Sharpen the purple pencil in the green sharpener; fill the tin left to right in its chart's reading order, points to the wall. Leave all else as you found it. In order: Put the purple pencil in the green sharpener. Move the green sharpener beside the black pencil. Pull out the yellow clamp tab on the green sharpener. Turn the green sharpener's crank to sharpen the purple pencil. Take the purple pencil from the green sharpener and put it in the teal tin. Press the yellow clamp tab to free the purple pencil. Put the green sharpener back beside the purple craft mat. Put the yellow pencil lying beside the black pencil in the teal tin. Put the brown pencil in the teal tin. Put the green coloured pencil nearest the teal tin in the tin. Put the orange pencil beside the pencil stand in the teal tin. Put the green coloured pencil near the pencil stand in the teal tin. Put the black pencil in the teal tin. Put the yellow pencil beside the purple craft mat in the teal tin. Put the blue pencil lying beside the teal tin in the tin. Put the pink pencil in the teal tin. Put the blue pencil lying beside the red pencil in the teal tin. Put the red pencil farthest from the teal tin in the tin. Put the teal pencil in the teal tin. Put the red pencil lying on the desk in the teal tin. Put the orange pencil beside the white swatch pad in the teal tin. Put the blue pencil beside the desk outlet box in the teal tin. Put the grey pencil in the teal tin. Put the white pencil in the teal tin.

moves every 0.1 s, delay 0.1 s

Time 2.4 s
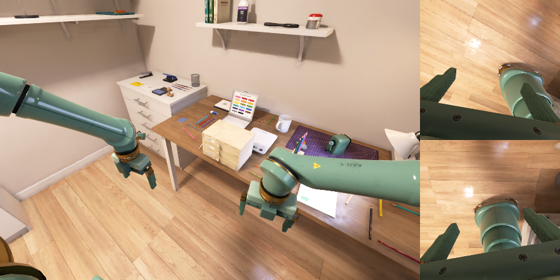C538 R538625313501600501591500460110e596546275 L439628349499600500592501461110e399523314 E523539

hold
E490505
E465517
E437531
E419540
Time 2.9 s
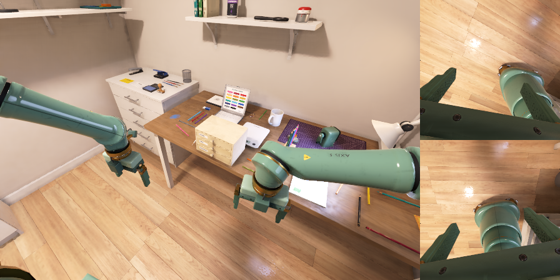C541 R531624316501600501594500467110e592546283 L430627344499600500595501468110e393522306 E519541

E422539
E446527
hold
hold
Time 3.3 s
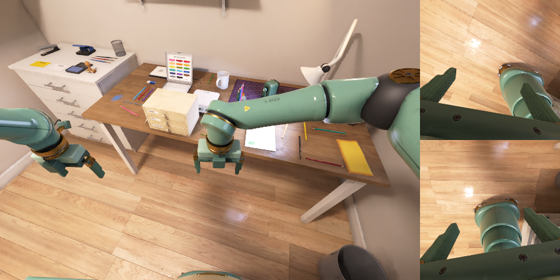C549 R505621322500600501600500497110e573543309 L399624319499600500600501498110e375519272 E501549

hold
hold
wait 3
R499500498499501501500
R495500495498502503500
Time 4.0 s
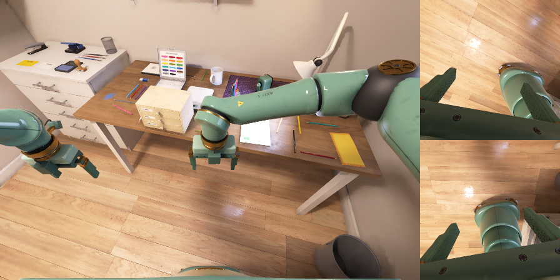C550 R503621323500600501600500499110e571543310 L398624317499600500600501500110e374519269 E500550

R490500491496505506500e501503500
R484499486493509509500e504504499 L500499499
R478497482489512512500e505508499
R473494478486515515500e507511498
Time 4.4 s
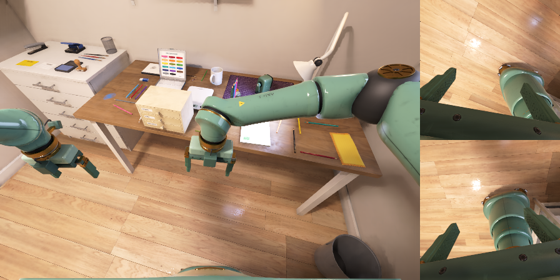C550 R497621318489599493599510488110e572545310 L397624317499600500600501500110e374519269 E500550

R468490476483519518500e510515497
R463483476479523520500e509515497
R460476478475526521500e511517496
R459467483471530522500e512518495
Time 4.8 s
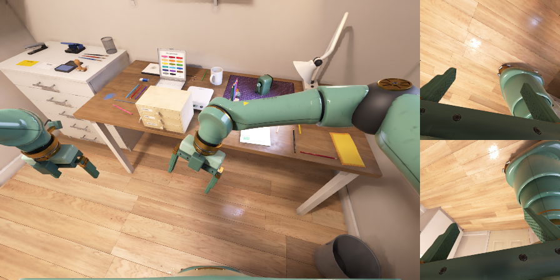C550 R482615308458587474585527454110e575550309 L397624317499600500600501500110e374519269 E500550

R460458491466533523500e514521493
R464451501461536524500e514523492
R470447514456538523500e516524490
R479446529452539523500e517526488
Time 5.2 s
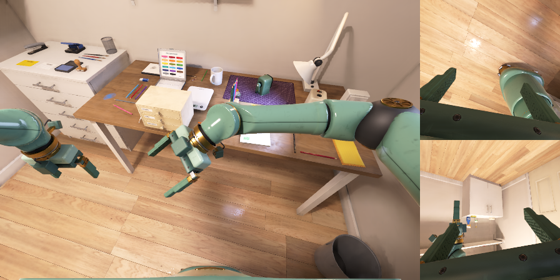C550 R466597307419550469540510409110e580558307 L397624317499600500600501500110e374519269 E500550

R491448542449540523500e517526487
R504456554446539522500e517526485
R517468564443538522500e516525484
R530483569441538523500
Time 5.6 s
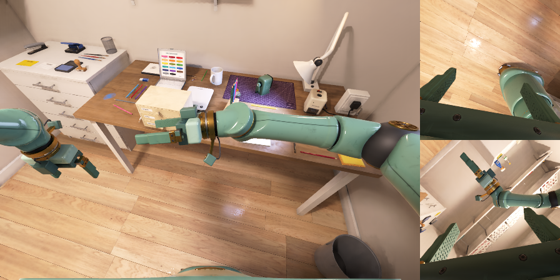C550 R464577327400507503493441420110e587567302 L397624317499600500600501500110e374519269 E500550

R542500568441538522500
R551517563442537522500
R558532555443536522500
R561543542445535520500
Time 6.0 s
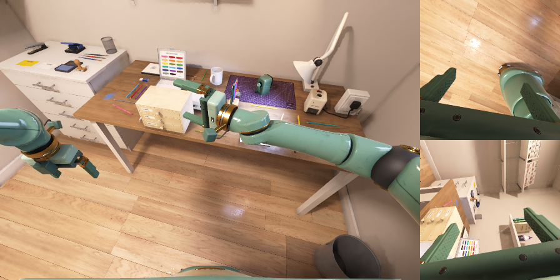C550 R483580355416503555498400502110e594576295 L397624317499600500600501500110e374519269 E500550

R561551527448534519500e514514481
R560556513451533517500e513513481
R556557501455531514500
R551555490459529512500
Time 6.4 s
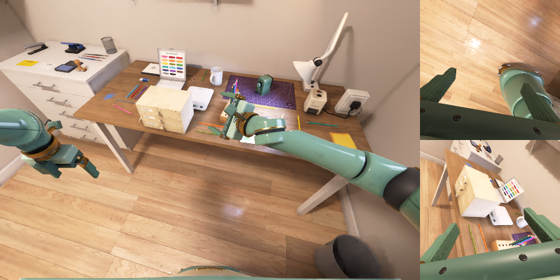C550 R509602364445536575540432562110e600583286 L397624317499600500600501500110e374519269 E500550

R546550482463527510500
R540544477466524507500
R534537474470521505500e507505488
R529530474475518504500e506506489
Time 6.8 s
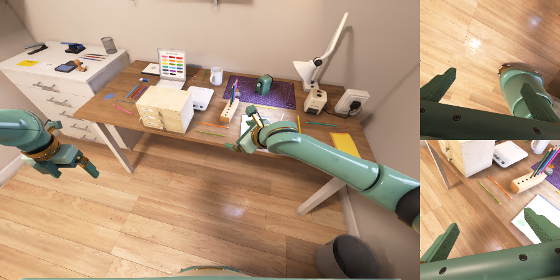C550 R527623356465568564572476565110e605586279 L397624317499600500600501500110e374519269 E500550

R523524475479515503500e506504491
R518518478483512501500e504502493
R514513483487509501500e503501495
R509509488491506500500e502501497
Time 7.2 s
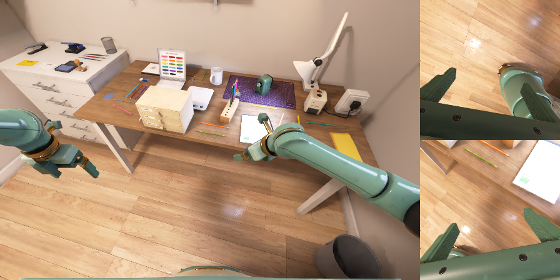C550 R537632346473583548585497552110e608588275 L397624317499600500600501500110e374519269 E500550

R505504494e501501499
R502500498499501500500
hold
hold
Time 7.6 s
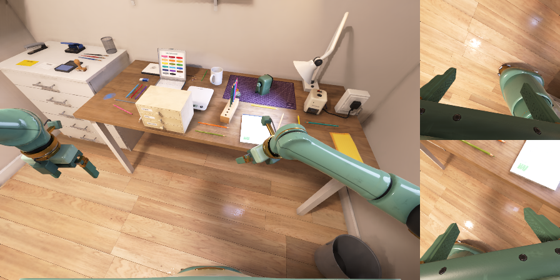C550 R539633343475586545587500549110e608588274 L397624317499600500600501500110e374519269 E500550

R505496511499508500500 L500483499501500500500
R512493523498517499500 L499465499502501500500
R517490529497526499500 L497453500505501500500
R519488530497533499500 L493449502508502500500
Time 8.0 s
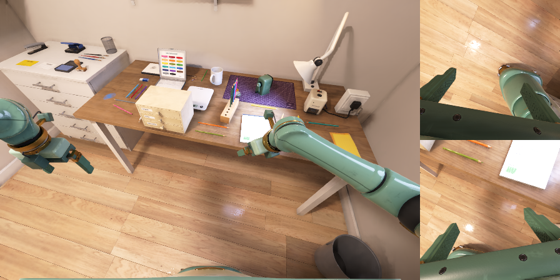C550 R542631350484587546595501533110e606588276 L397614317499600502600501499110e373516264 E500550

R519488529497537499500 L484449501510503500500
R518489528496539499500 L473454500511503500500
R517489528496540500500 L460469500512503499500
R517488529497540501500 L454485504513504499500
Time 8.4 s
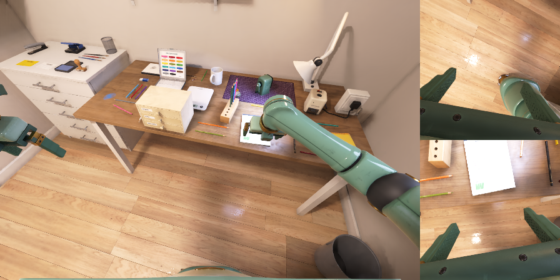C550 R550627364510590542597501477110e596587286 L388593318501598519600500495110e368513245 E500550

R517489529497538501500 L475496523514504499500
R516489528498535501500 L501502540513504500500
R514491525499527501500 L515512540511503500500
R512491521499519501500 L518521532510502499500
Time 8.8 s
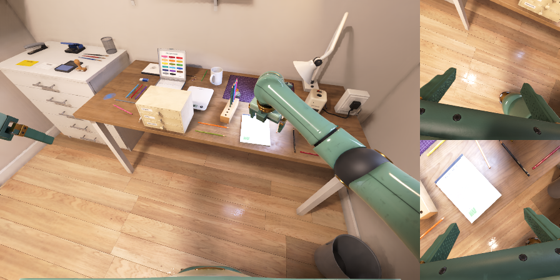C550 R557622376527592528571500430110e581581297 L381592329504593538599500489110e364524238 E500550

R509492515500513501500 L517528524511502499500e499578506
R504495507500506500500 L512539517511501499500
L510545511509502499500
L506545505505501499500
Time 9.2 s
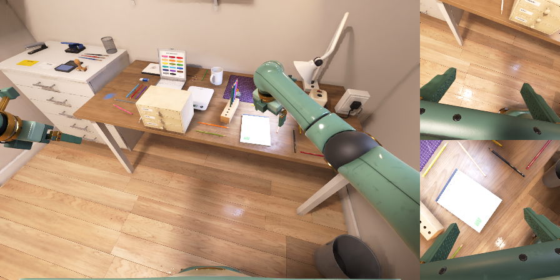C550 R560620382530593522559500419110e573574303 L387607339507586550599500486110e364552241 E500550

L502535502503500500500
L501519500
L500505500501500500500
hold
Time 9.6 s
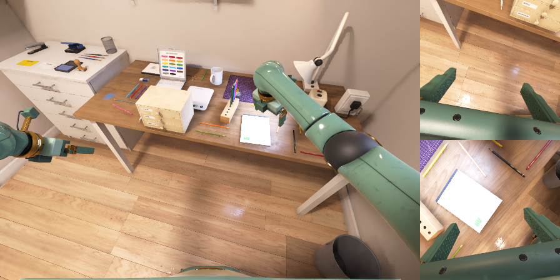C550 R560620382530593522559500419110e573574303 L388619340508584553599500485110e366563240 E500550

hold
hold
B501500500
B503500500
B505500499
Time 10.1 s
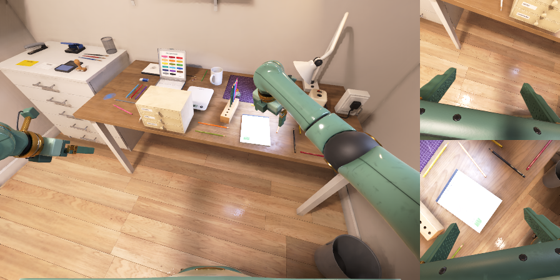C550 R560620382530593522559500420110e573574303 L388619340508584554599500485110e366564240 E500550

B506500499
B508500499
B509500499
B511500499
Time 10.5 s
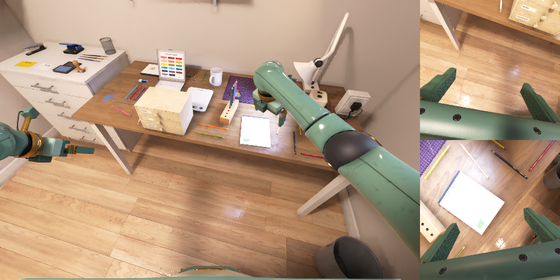C550 R560620382530593522559500420110e573574302 L388619340508584554599500485110e366564240 E500550

B513501499
B514501498
B515500498
B517500498
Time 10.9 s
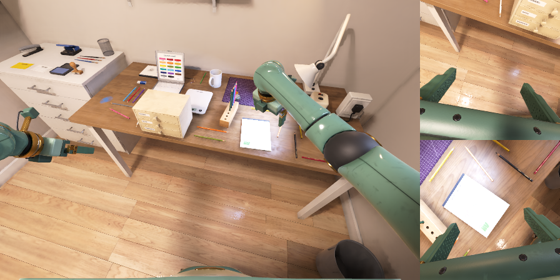C550 R560620382530593522559500420110e573574302 L388619340508584554599500485110e366564239 E500550

B518500498
B519500498
L500500499 B521501498
B522501498
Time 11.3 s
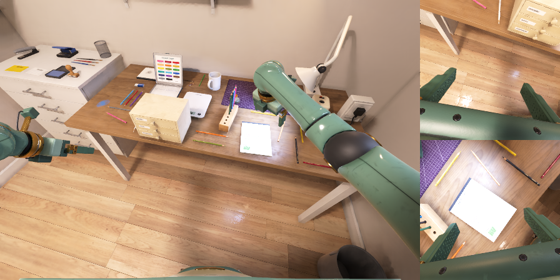C550 R560620382530593522559500420110e573574302 L388619340508584554599500485110e366564239 E500550

B523500497
B524500497
B525501497
B526501497
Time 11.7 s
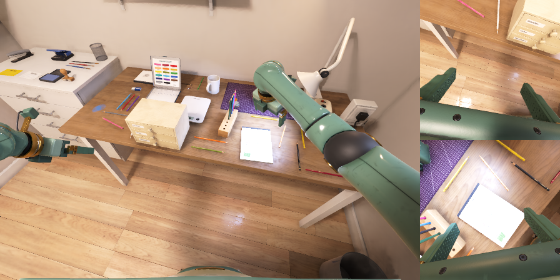C550 R560620382530593522559500420110e573574301 L388619340508584554599500485110e366563239 E500550

B527500497
B527500497
L501499500 B528500497
B528501497
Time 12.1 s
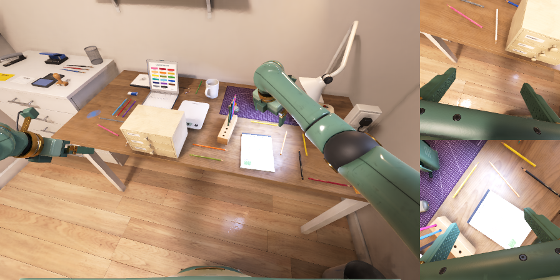C550 R560620382530593522559500420110e573574301 L388619340508584554599500485110e366563238 E500550

B528501497
B529500497
B530500497
B529501496
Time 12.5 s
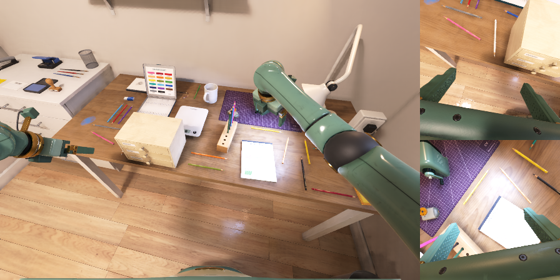C550 R560620382530593522559500420110e573574301 L388619340508584554599500485110e366563239 E500550

B529501496
B529500497
B529500497
B529501497
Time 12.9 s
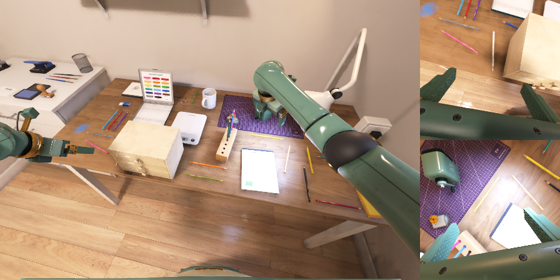C550 R560620382530593522559500420110e573574301 L388619340508584554599500485110e366563239 E500550

B529501497
B528500497
B528500497
B527501497
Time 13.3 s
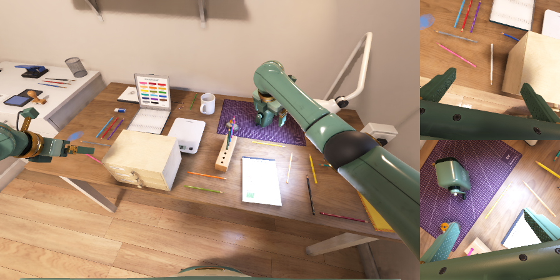C550 R560620382530593522559500420110e573574301 L388619340508584554599500485110e366563238 E500550

B526501497
B525500497
B525500497
B524500497
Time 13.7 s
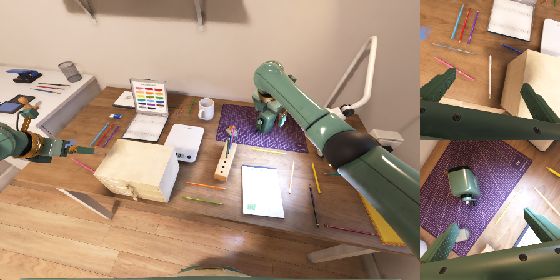C550 R560620382530593522559500419110e573574301 L388619340508584554599500485110e366563239 E500550

B522500497
B521501498
B521501498
B519500498
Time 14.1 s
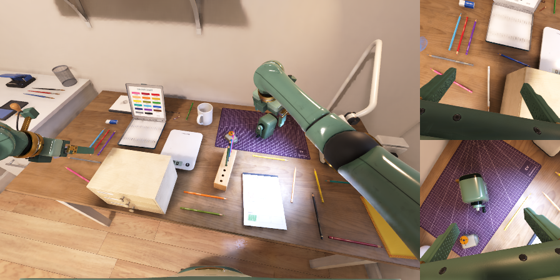C550 R560620382530593522559500420110e573574302 L388619340508584554599500485110e366563239 E500550

B517500498
B516500498
B515500498
B514501498
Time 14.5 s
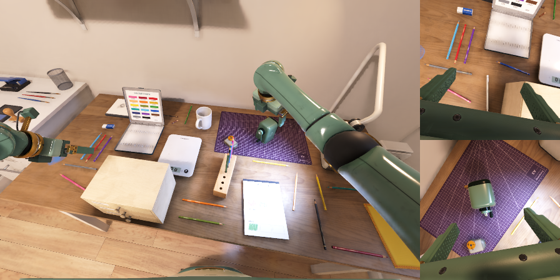C550 R560620382530593522559500420110e573574302 L388619340508584554599500485110e366563239 E500550

B512501499
B510500499
B509500499
R501499499 B507500499
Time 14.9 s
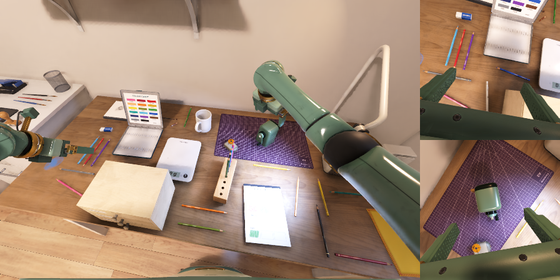C550 R560620382530593522559500419110e573574302 L388619340508584554599500485110e366563240 E500550

B505500499
B504500500
hold
hold
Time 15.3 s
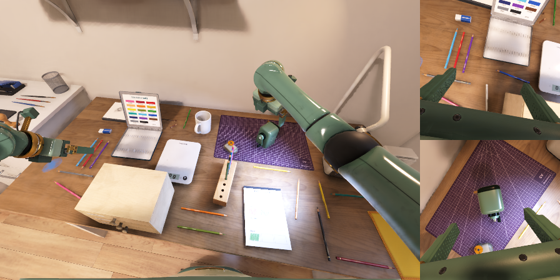C550 R560620382530593522559500420110e573574303 L388619340508584554599500485110e366563240 E500550

hold
hold
R500504500e494511499 L500504500e498496502
R500513500e486527497 L500512500e495494505
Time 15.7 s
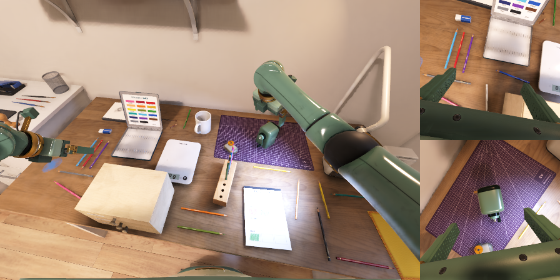C550 R560620382530593522559500420110e573574303 L388619340508584554599500485110e366563240 E500550

R500520500e481538496 L500518500e495497506
R500519500e476540496 L500519500e495499506
R500514500e472535495 L500514500e496498505
Re470522495 L500506499e498496503
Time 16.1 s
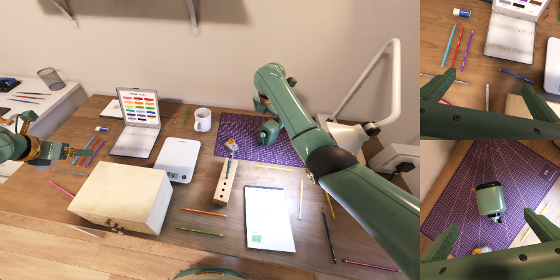C550 R560621379530593522559500420110e566581298 L388620337508584553599500485110e364555240 E500550

R501499498e479508496
Re491501498
hold
hold
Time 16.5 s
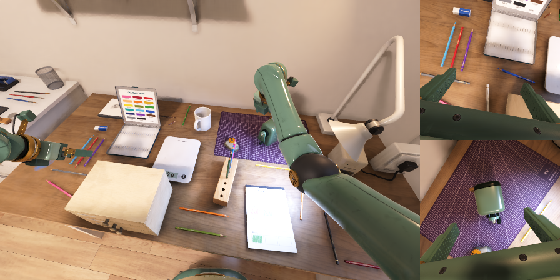C550 R560620379530593522559500420110e557585297 L388619337508584554599500485110e363552240 E500550

L491510508500500500460
L482522515500500500460
L475532521500500500460
L471537524500500500460
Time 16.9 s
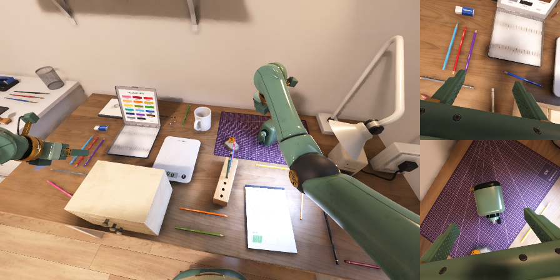C550 R560620379530593522559500420110e557585297 L383625341508584553599500485070e365560242 E500550

R500500500 L472538523500500501460
L475537521500500501485
L483532515
L491526509
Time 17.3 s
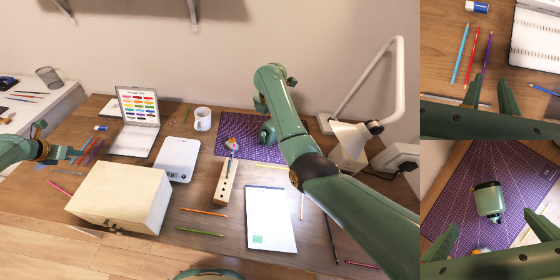C550 R560620379530593522559500420110e557585297 L372642351509584553599499484026e373576251 E500550

L495514504
L498504501
hold
hold
